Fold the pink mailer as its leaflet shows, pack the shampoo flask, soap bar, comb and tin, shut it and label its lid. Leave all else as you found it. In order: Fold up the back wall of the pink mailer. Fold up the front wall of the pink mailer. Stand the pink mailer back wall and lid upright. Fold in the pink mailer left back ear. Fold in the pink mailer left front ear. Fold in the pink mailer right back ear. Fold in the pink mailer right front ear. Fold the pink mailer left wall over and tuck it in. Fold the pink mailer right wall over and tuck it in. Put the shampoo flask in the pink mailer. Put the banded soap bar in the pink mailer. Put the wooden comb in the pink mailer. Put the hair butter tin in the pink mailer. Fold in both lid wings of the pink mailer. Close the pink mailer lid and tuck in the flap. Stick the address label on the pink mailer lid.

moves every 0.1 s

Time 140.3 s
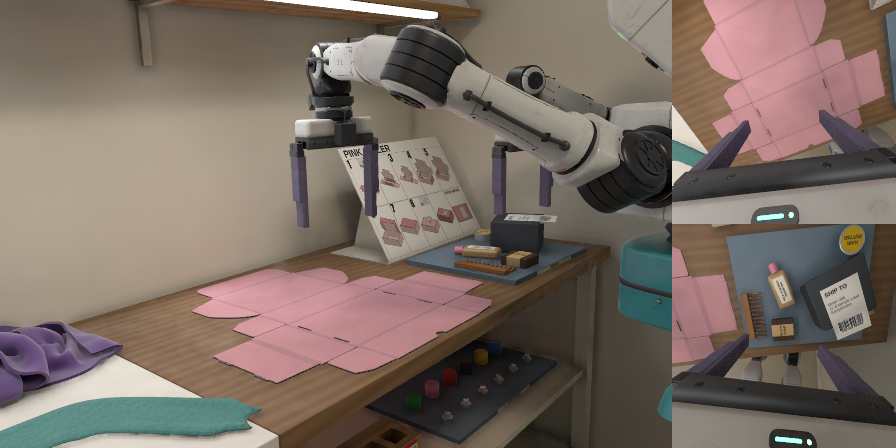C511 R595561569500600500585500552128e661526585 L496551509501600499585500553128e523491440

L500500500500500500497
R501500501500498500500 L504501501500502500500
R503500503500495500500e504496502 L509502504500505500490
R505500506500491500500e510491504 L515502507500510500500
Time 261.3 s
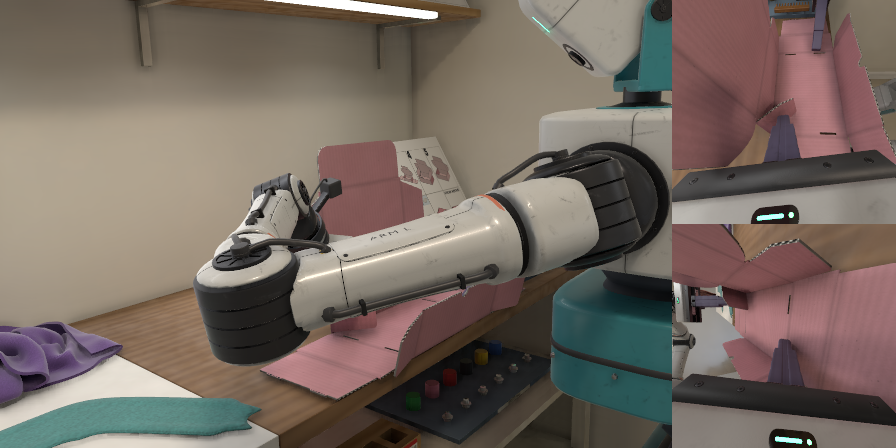C511 R552592511440557444541582540000e666542545 L500583480533577554585500448000e477540370

L504503515
L503505516
L502505513
L502504510
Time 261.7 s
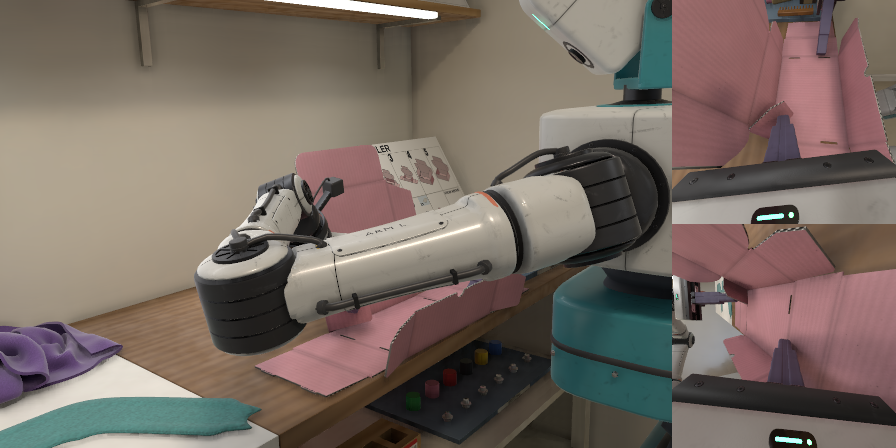C511 R552592511440557445541582540000e666542545 L501583486533577555585500448000e476540375

hold
L500503503
hold
hold
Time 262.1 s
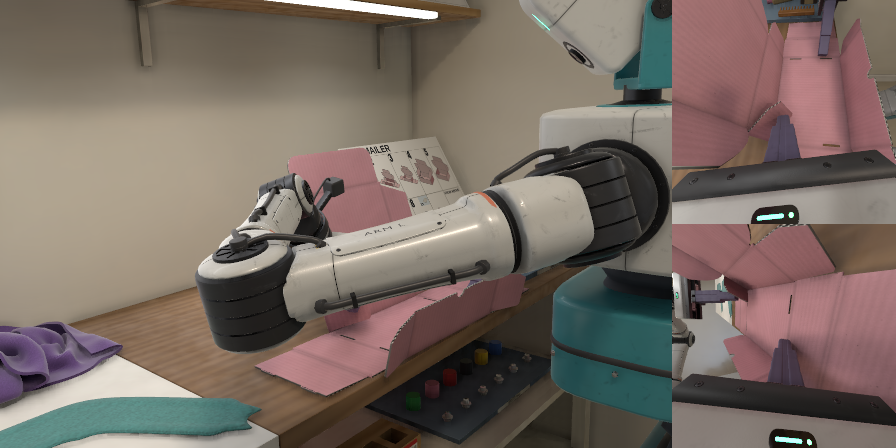C511 R552592511440557445541582540000e666542545 L501583487533577554585500448000e476541376

L499504503
L499504504
L499505505
L499505505
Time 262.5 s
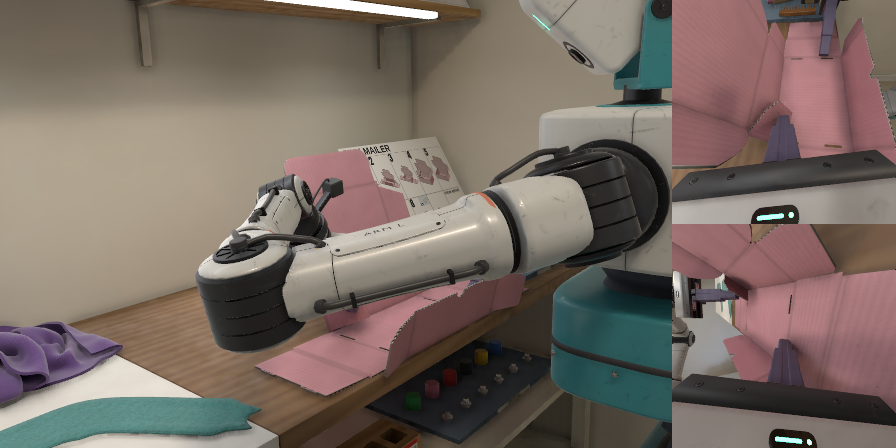C511 R552592511440557445541582540000e666542545 L500584488533577554585500448000e476541377

hold
L500503502499500500500
hold
hold
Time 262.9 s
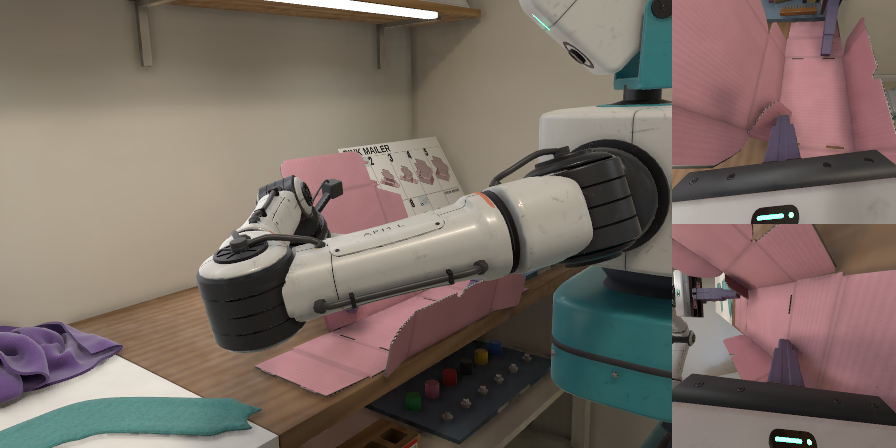C511 R552592511440557445541582540000e666542545 L500584489533577554585500448000e475541378

L499502498
L499500495
L497498492
L496497489
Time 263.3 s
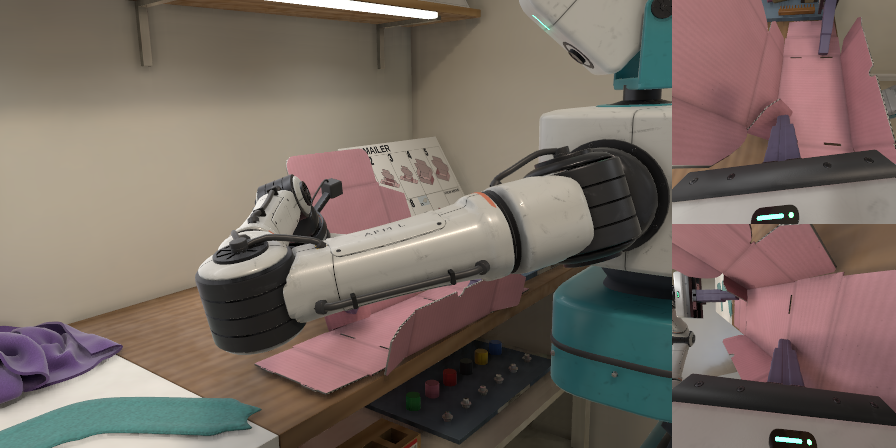C511 R552592511440557444541582540000e666542545 L500584487533577554585500448000e476541376

L495498488
L493500488
L491501488
L490501488
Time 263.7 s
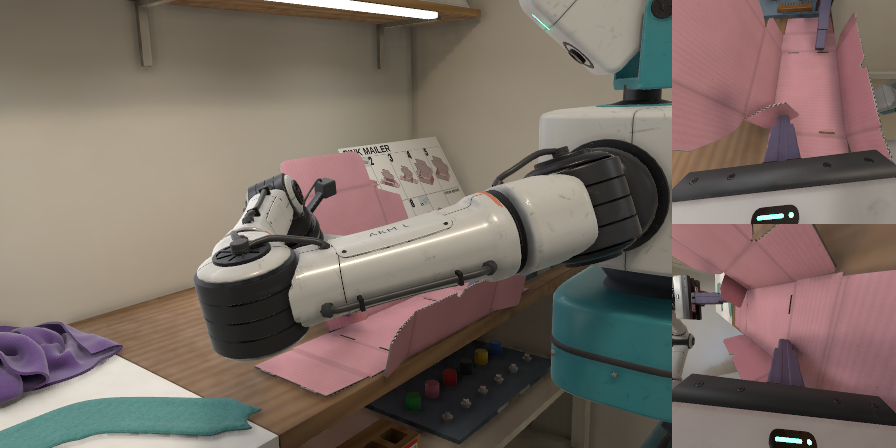C511 R552592511440557444541582540000e666542545 L497583481533577554585500448000e477540370

L490501486
L491501484500501500500
L493500482501502499500
L495500479501503499500
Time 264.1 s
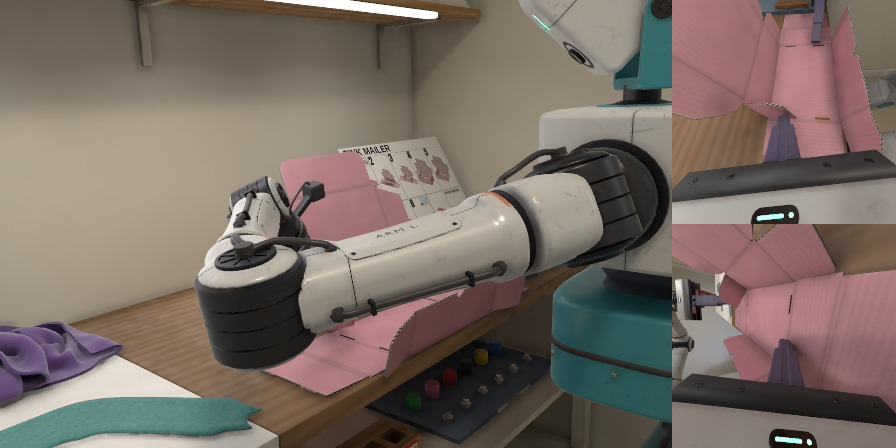C511 R552592511440557444541582540000e666542545 L494583474534577554584500446000e479539363

L498500474500504499500
L501499470500504499500
L504499466500503499500
L506498465500504500500
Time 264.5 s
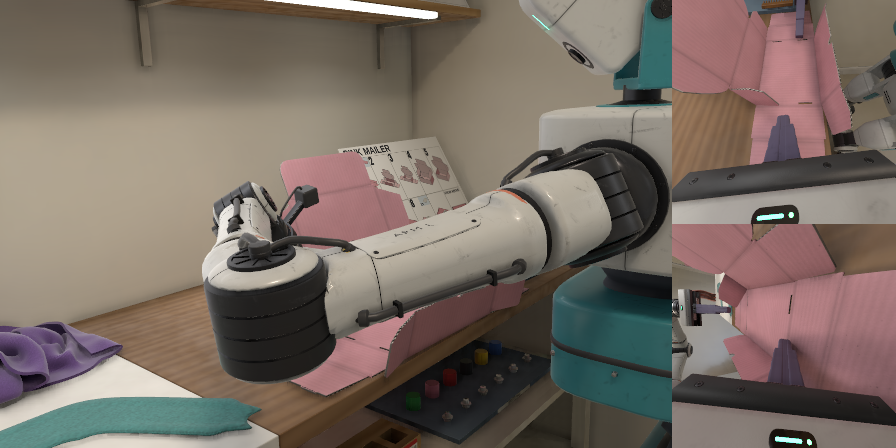C511 R552592511440557444541582540000e666542545 L494582460538576553582500442000e483536351

L507498465500504500500
L508499465500504499500
L510501468500504499500
L513502472500504499500
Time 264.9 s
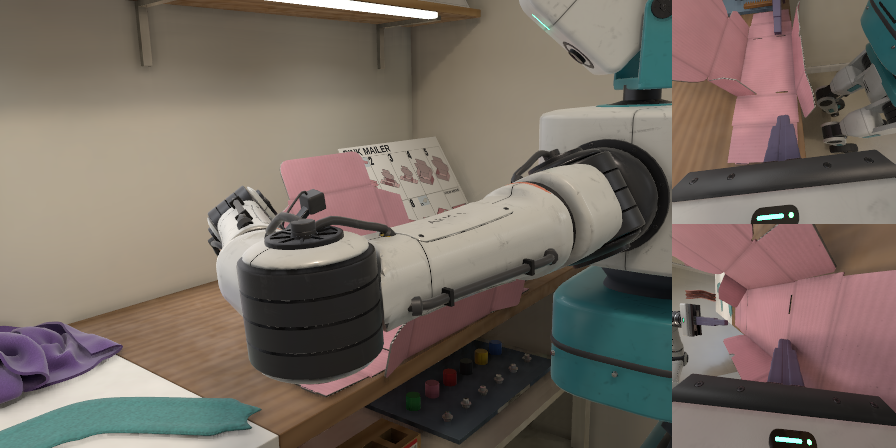C511 R552592511440557444541582540000e666542545 L498581444541576551578500437000e491530338

L519503476500504499500
L523504480500504499500
L524506486499505500500
L523506492499504500500
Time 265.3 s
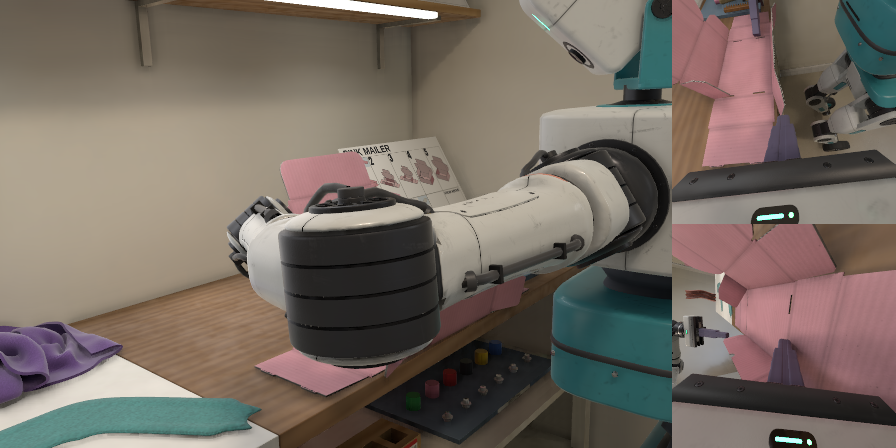C511 R552592511440557444541582540000e666542545 L507583435544575549574500433000e498524331

L520506499
L517506505500501499500
L515505512
L513505516
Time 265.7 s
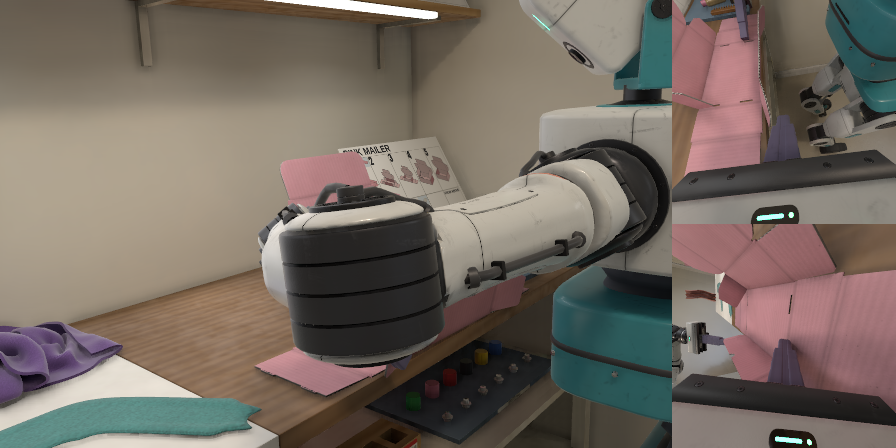C511 R552592511440557444541582540000e666542545 L516585437545575548573500431000e497525332

L510504513
L507502509
L503501505
hold
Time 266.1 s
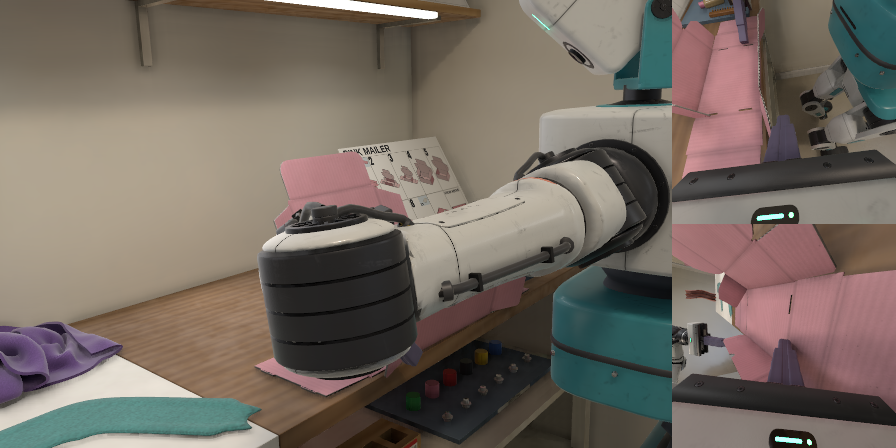C511 R552592511440557444541582540000e666542545 L519586441546575548573500431000e494528335

L499501501
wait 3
L497500503
L494501505
L492501508
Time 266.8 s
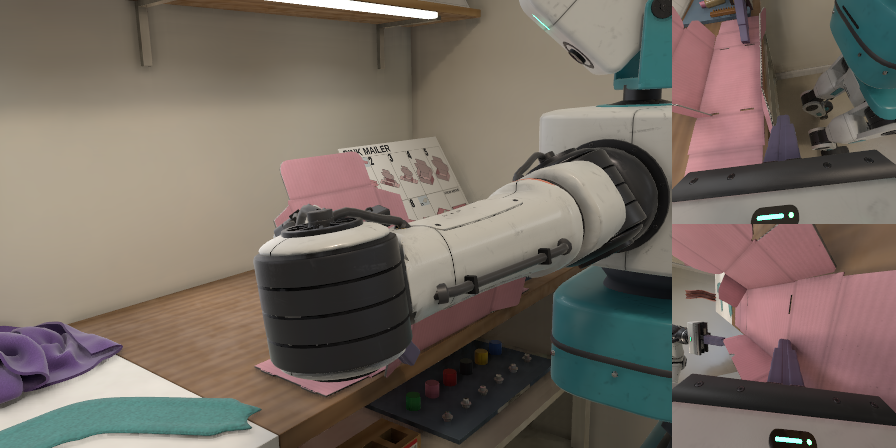C511 R552592511440557444541582540000e666542545 L518587442546575548573500431000e494529336

L490501510
L489501510
L489501511
L488501511
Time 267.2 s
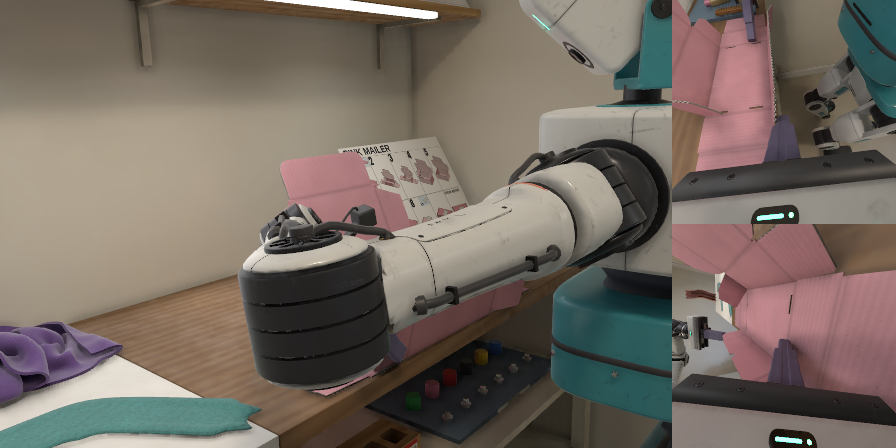C511 R552592511440557444541582540000e666542545 L514587446546575548572500431000e490532340

L488501511
L489500511499500501500
L489500512e491503512
L490500513499500501500
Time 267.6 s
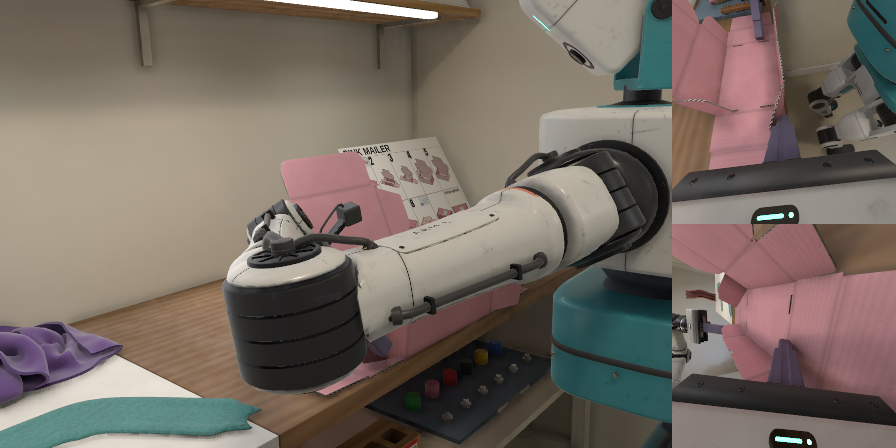C511 R552592511440557444541582540000e666542545 L510587450545576547572499431000e487534345

L491499513
R501511500 L493499513499501501500
L495499514499502501500
L497499515499502501500
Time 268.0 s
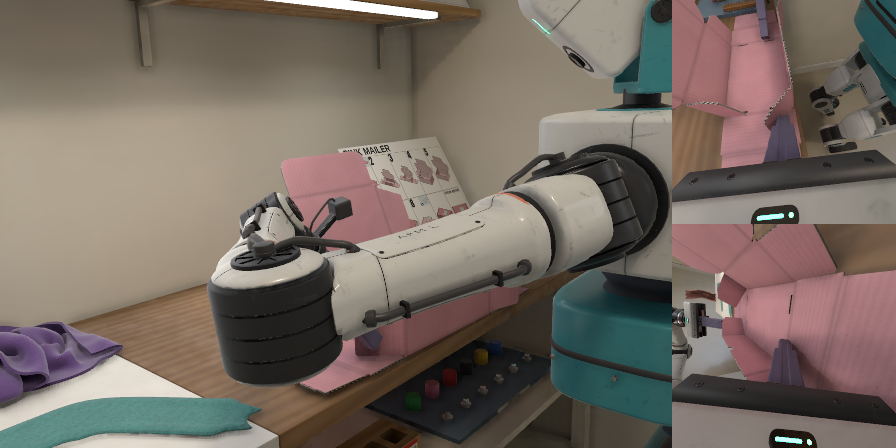C511 R552592511440557444541582540000e666542545 L506586456545577545571499429000e483537352

L499498515500502501500
L501497514500502501500
L504497514500502500500
L506498513500502500500
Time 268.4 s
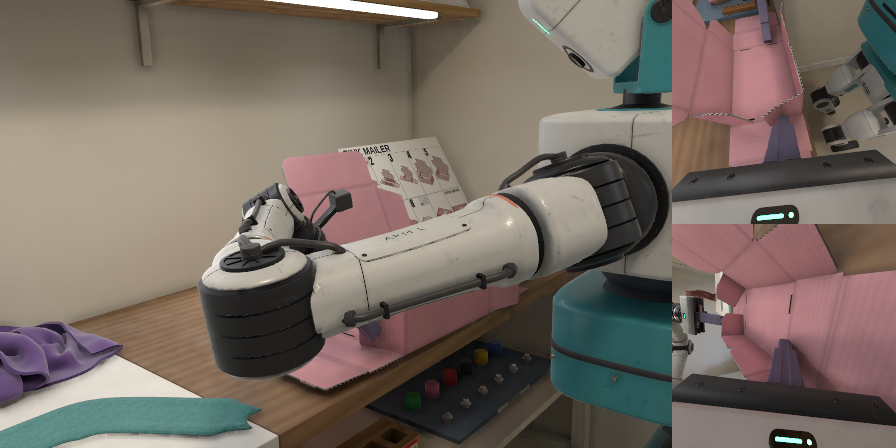C511 R552592511440557444541582540000e666542545 L507585462546578543568499427000e480538359

L508498513500503500500
L509498512
L510499511500502500500
L512500509500503500500
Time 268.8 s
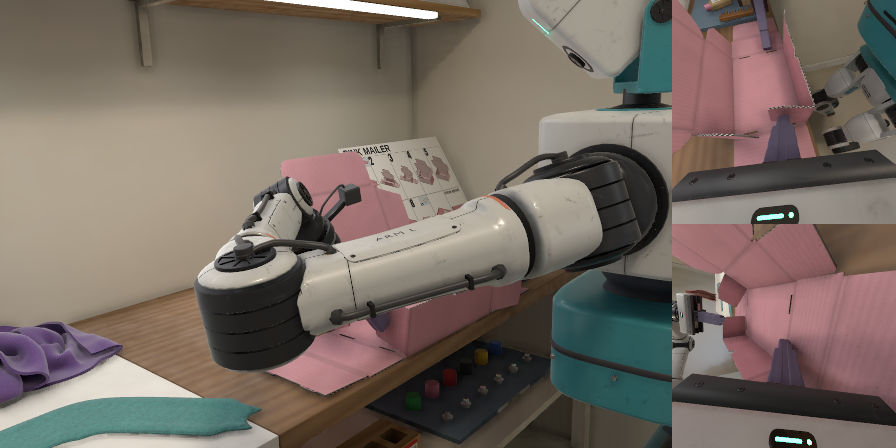C511 R552592511440557444541582540000e666542545 L510584466547578541566500425000e478540365

L513500507500503500500
L513500506
L513501505501502499500
L514503504
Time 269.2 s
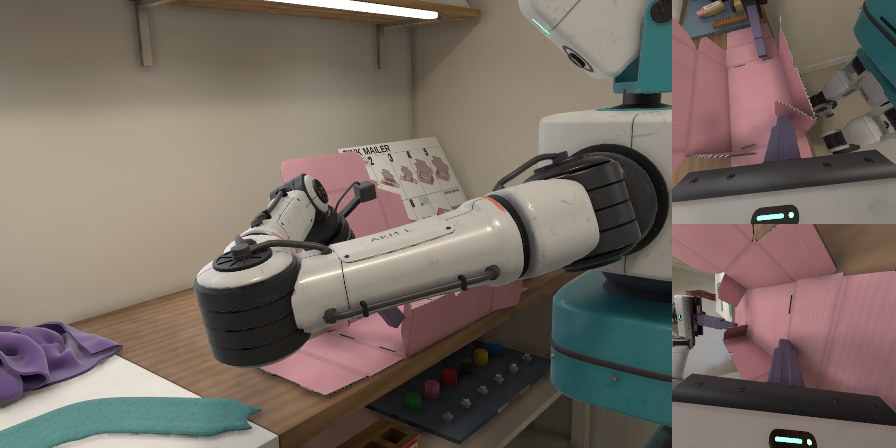C511 R552592511440557444541582540000e666542545 L517584469549578539562500422000e477541369

L514503502
L511502501
L508502501
hold
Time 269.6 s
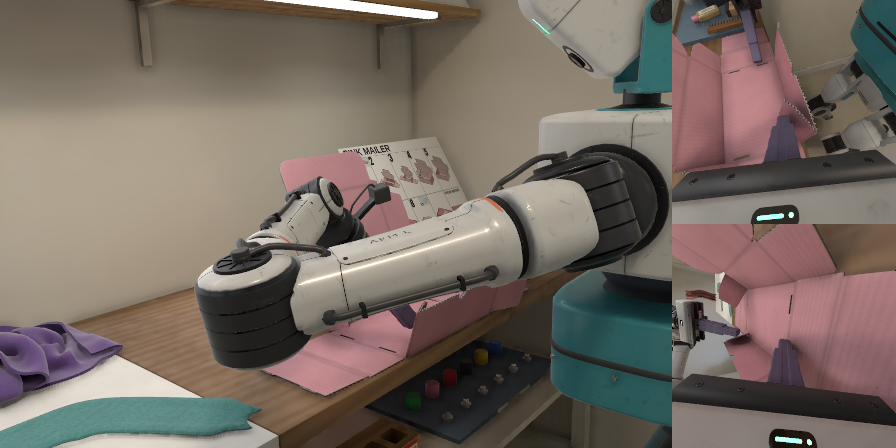C511 R552592511440557444541582540000e666542545 L522585470550577539562500422000e477542370

L501501501499500500500
hold
L500501501500500500500
hold
hold
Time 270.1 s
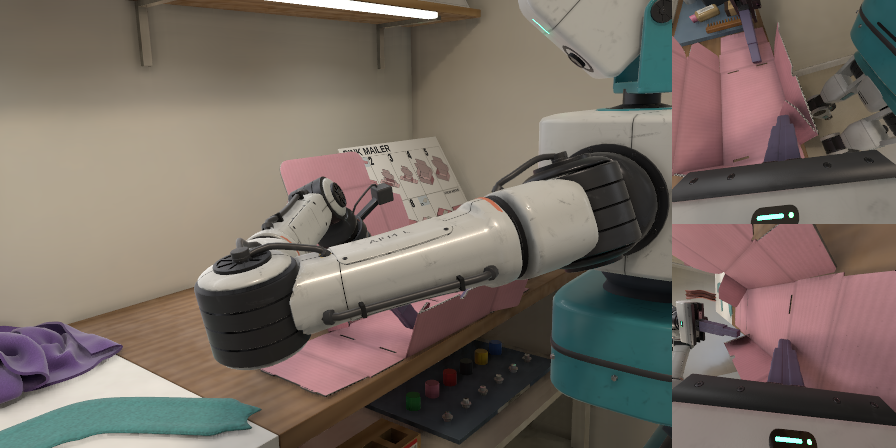C511 R552592511440557444541582540000e666542545 L523585470550578539562500422000e477542370

L496500500
L493499500500499500500
L490499500500498500500
L487499500
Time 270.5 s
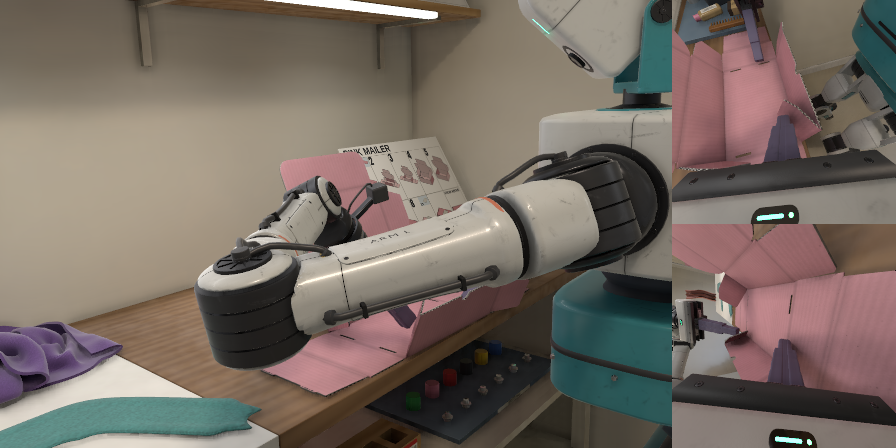C511 R552592511440557444541582540000e666542545 L520584469549577540563500423000e477541369

L486499500499498500500
L486499499499498500500
L486499496499497501500
L486500493499497502500
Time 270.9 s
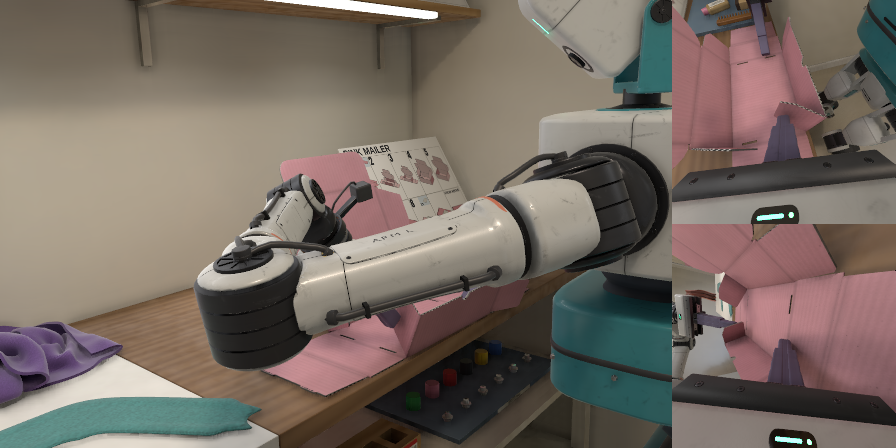C511 R552592511440557444541582540000e666542545 L515584469548578541565499424000e477540367

L487501492499497502500
L486502493498497501500
L484502494498497502500
L482502497497496503514
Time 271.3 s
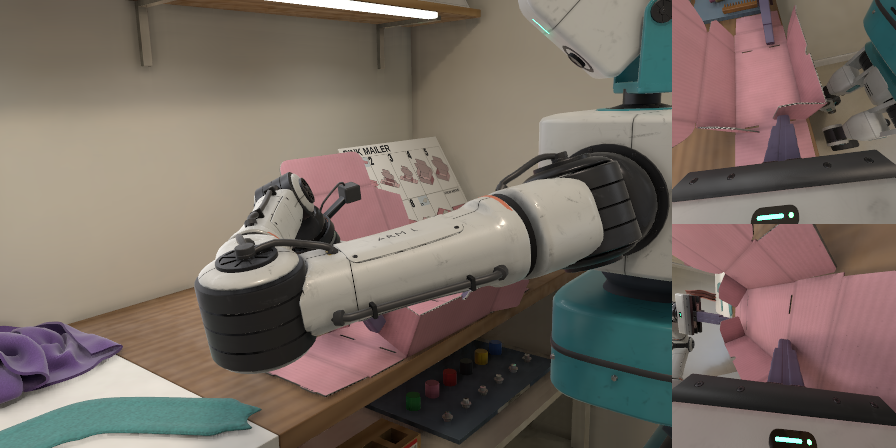C511 R552592511440557444541582540000e666542545 L508584465543580541569500428000e478539363

L481503498497496503509
L481505499497497502536
L483506499497499502500
L485507499498500502540
